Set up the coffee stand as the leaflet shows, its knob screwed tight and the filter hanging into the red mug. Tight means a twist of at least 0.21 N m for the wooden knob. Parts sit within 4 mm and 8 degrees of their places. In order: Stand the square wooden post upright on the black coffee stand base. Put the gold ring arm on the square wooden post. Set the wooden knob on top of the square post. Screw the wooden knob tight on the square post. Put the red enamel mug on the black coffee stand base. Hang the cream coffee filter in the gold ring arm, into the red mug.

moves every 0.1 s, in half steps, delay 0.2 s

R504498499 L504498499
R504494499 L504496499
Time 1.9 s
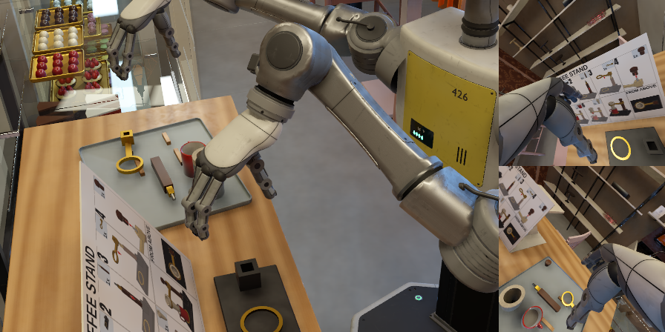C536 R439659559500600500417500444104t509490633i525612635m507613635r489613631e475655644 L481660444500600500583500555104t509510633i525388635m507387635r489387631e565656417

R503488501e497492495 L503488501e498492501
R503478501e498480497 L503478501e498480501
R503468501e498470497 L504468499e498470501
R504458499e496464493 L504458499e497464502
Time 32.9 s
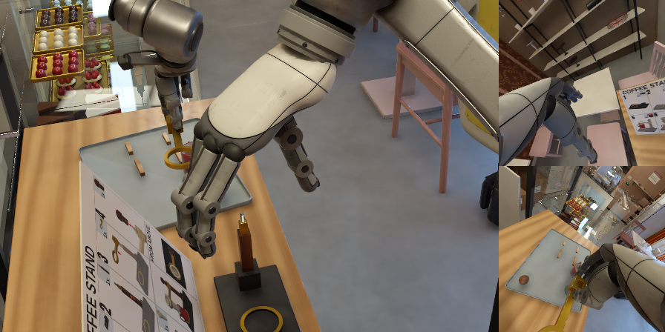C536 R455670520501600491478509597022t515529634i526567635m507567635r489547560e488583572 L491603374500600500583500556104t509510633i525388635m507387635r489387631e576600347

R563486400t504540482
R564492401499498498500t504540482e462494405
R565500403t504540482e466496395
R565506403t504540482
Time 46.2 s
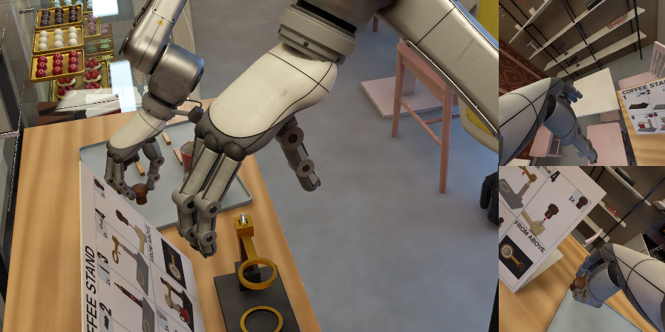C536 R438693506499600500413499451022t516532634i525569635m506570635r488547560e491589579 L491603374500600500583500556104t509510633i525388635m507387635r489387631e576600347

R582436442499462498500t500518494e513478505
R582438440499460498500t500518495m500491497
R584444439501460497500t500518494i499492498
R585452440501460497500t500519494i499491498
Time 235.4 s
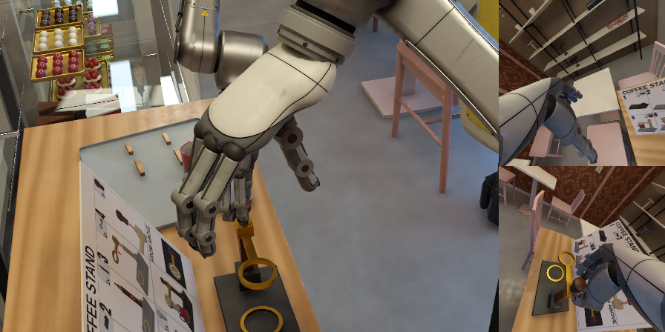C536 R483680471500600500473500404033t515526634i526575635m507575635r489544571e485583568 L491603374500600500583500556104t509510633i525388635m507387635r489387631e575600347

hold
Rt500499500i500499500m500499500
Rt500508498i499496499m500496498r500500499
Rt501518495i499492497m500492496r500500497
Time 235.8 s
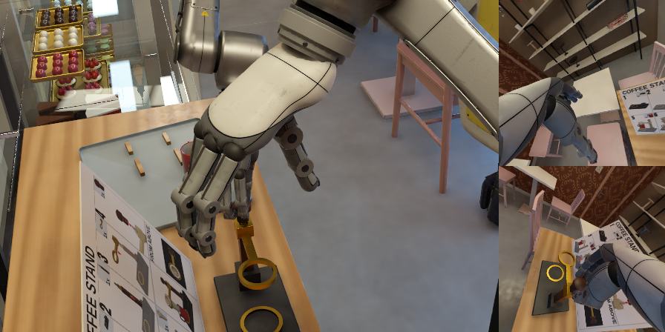C536 R483680471500600500473500404024t515529634i525569635m507569635r489544570e485583568 L491603374500600500583500556104t509510633i525388635m507387635r489387631e575600347

Rt502522493i499490496m500490495
Rt502521494r500500497
Rt502521493i498489497m499489496r500500497
Rt502522493r500500497
Rt502522493r500500497
Rt501511497i499495498m500495498r500500499
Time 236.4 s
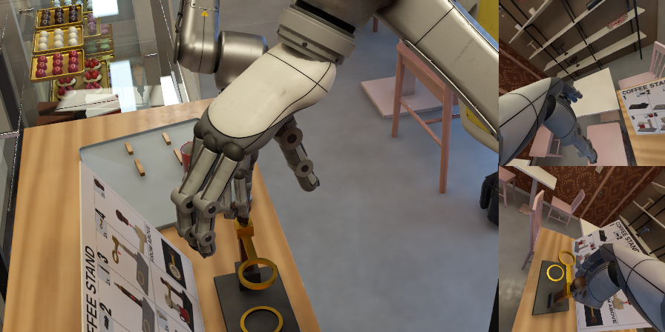C536 R483680471500600500473500404021t515531633i526568635m506569635r489544566e485583568 L491603375500600500583500556104t509510633i525388635m507387635r489387631e575600347

Rt500500499i500500499m501500500r500500502
Rt500499500i500501500m501501500
Rm500501500
Rt500500501i500501500m500501500
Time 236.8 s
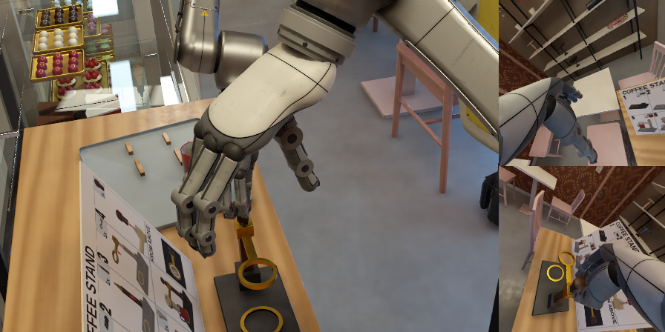C536 R483680471500600500473500404025t515529634i526570635m507570635r489544567e485583568 L491603374500600500583500556104t509510633i525388635m507387635r489387631e575600347

Rt500499500i500501500m500501500
Rt500497500i500504500m500504500
Rt500497499m500504499
Rt500498500i500504500m500504500r500500501
Ri500503500m500503500r500500503
hold
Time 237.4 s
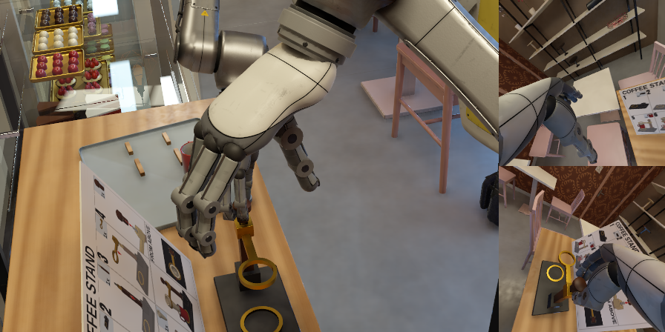C536 R483680471500600500473500404032t515526633i526574635m507575635r489544567e485583568 L491603374500600500583500556104t509510633i525388635m507387635r489387631e575600347

Rt500499500r500500503
Ri500501500
hold
Rt500503500i500497500m500497500
Ri500496500m500496500
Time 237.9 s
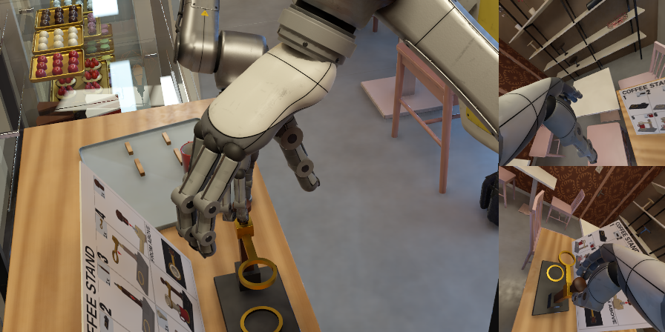C536 R483680471500600500473500404036t514525634i526576635m507576635r489544571e485583568 L491603374500600500583500556104t509510633i525388635m507387635r489387631e575600347

Rt501504500m500496500
Ri500496500m500496500
Rt500503500i500496500m500496500
hold
Rt500499500i500501500m500501500
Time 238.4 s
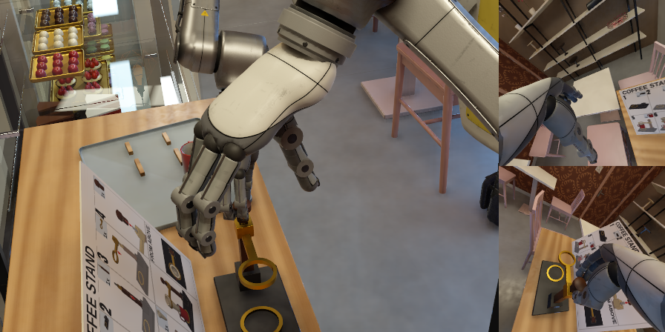C536 R483680471500600500473500404027t515528634i526571635m507571635r489544571e485583568 L491603375500600500583500556104t509510633i525388635m507387635r489387631e575600347

Rt500508498i499497499m500497498r500500499
Rt501517495i499493498m500492497r500500497
Rt502523493i498489497m500489496
Rt502521494r500500497
Rt502522493i498489497m499490496r500500497
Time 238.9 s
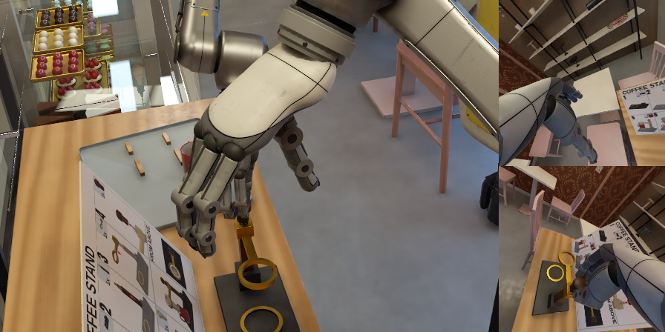C536 R483680471500600500473500404022t515531633i525569635m507569634r489544568e485583568 L491603375500600500583500556104t509510633i525388635m507387635r489387631e575600347

Rt502522493r500500497
Rt501521493r500500497
Rt501521494i499490497r500501497
Rt501511497i500495498m500495498r500500499
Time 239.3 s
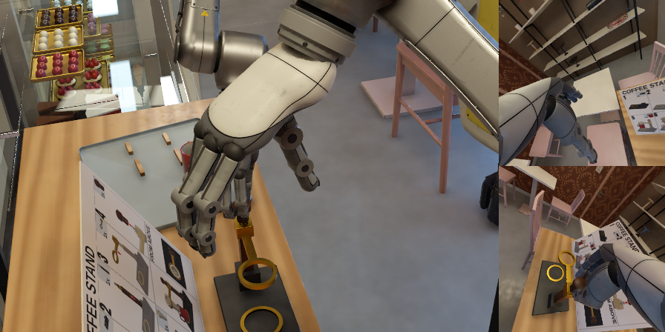C536 R483680471500600500473500404022t515531633i525568635m506569634r489544565e485583568 L491603375500600500583500556104t509510633i525388635m507387635r489387631e575600347

Rt500500499i499500500m501500500r500500502
Rt500499500i500501500m500501500
hold
Rt500500501i500501500m500501500
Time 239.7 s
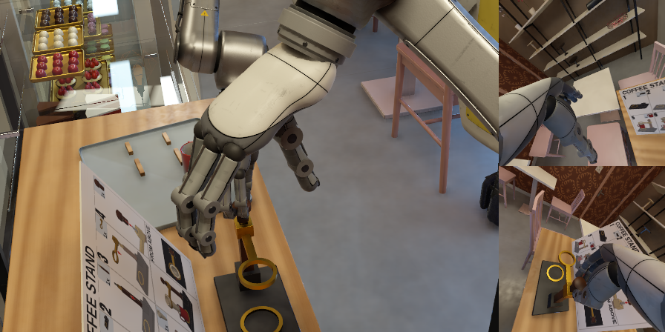C536 R483680471500600500473500404025t515529633i525570635m506570635r489544565e485583568 L491603374500600500583500556104t509510633i525388635m507387635r489387631e575600347

Rt500499500i500501500m500501500
Rt500497500i500504500m500505500
Rt500496499m500504500
Rt500498500i500504500r500500501
Rt500499500i500503500m500502500r500499503
Rr500499504
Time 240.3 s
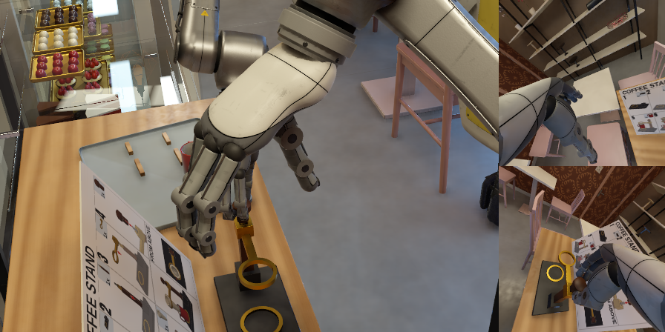C536 R483680471500600500473500404031t515526634i525573635m506574635r489544566e485583568 L491603374500600500583500556104t509510633i525388635m507387635r489387631e575600347

Rr500500504
hold
hold
Rt500502501i500497501m501498501r500500501
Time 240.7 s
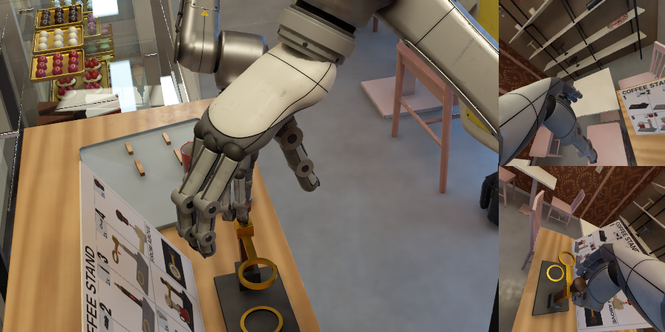C536 R483680471500600500473500404035t514525634i525576635m506576635r489544571e485583568 L491603375500600500583500556104t509510633i525388635m507387635r489387631e575600347

Rt501504501i500496501m501496501
Ri500495500
Rt501505500i500495500m500495500
Rt500504499i500496499m500498499
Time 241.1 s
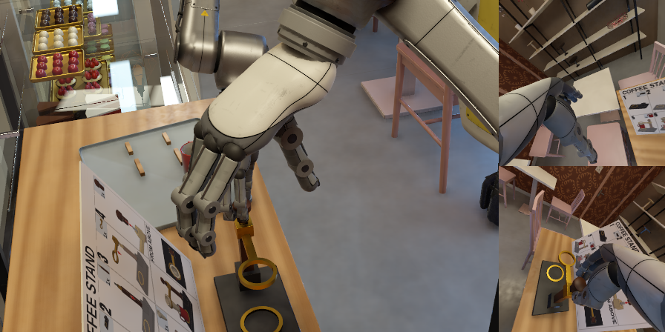C536 R483680471500600500473500404030t515528634i525573636m507573636r489544571e485583568 L491603374500600500583500556104t509510633i525388635m507387635r489387631e575600347

Rt501511497i499494498m499495498r500500498
Rt502518495i499491497m499493497r500500497
Rt502519494i499491497m499492497r500500497
Rt502520494i499490497m500492497r500500497
Rt501520494i498489497m500491497r500500497
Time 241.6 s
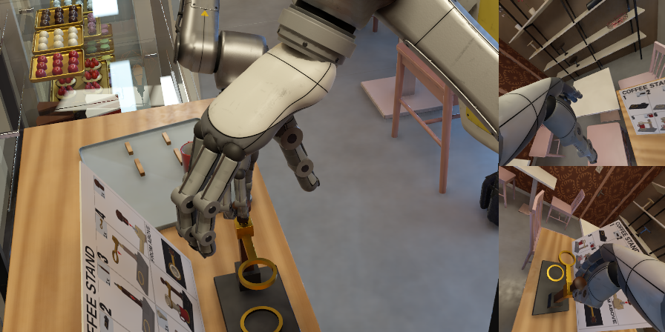C536 R483680471500600500473500404022t515531634i526569635m506570635r489544569e485583568 L491603375500600500583500556104t509510633i525388635m507387635r489387631e575600347

Rt501519494r500500497
Rt501518494i498490497m500492497r500500497
Rt501517495i499491498m500493498r500501497
Rt500509498i499496499m500497499r500500499
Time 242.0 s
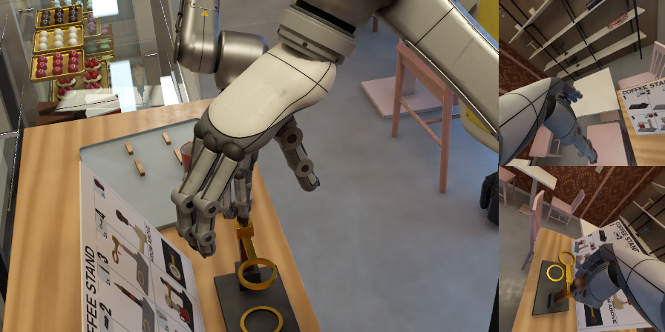C536 R483680471500600500473500404022t515531634i525569635m506569635r489544566e485583568 L491603375500600500583500556104t509510633i525388635m507387635r489387631e575600347

Rt500501500i499500500m500499500r500500502
Rt500499500i500501500m500501500
hold
Rt500500499i500501500m500501500
Rt500500499i500501500m500501500
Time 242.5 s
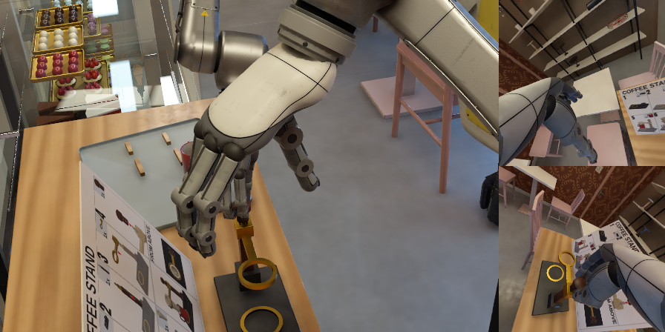C536 R483680471500600500473500404026t515529634i526570636m506571635r489544566e485583568 L491603374500600500583500556104t509510633i525388635m507387635r489387631e575600347

Rt499496500i500505500m500505500
Rt499495500i500506500m500505500r500499503
Rr500499504
Rt500499500r500500504
Rm500501500
hold
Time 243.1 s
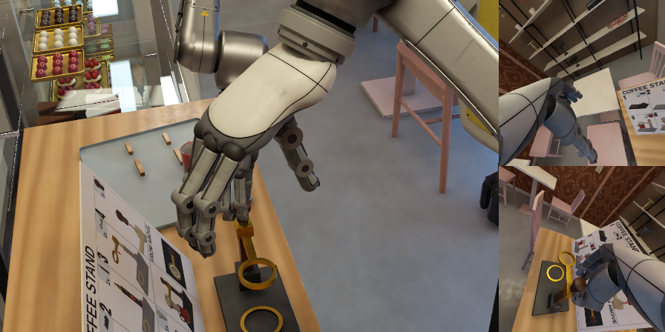C536 R483680471500600500473500404035t514524634i526576636m506576635r489543569e485583568 L491603374500600500583500556104t509510633i525388635m507387635r489387631e575600347

Rr500500501
hold
Rt500503500i500496500m500497500
Rt501504500i500494500m500495500
hold
Rt500503501i500495500m500495500
